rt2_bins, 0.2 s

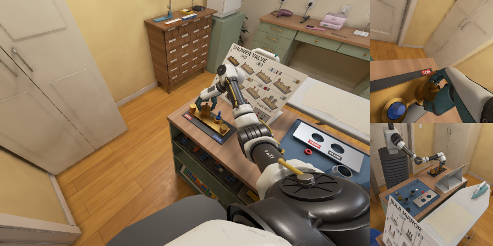R 539 -384 64, 0 0 -100, 52 86 0, 43, tips 14 18 124, 24 76 125, 6 75 125, -10 40 62, -21 39 56. Base. Head -25 50. Camera 68 -38 642, 57 -27 -77, -42 -91 0

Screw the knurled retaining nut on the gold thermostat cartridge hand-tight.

0 128 128 128 127 128 58 179 128 128 128 128 128 128 128 128 128 128 128 127 128 128 127 128 128 128 128 128
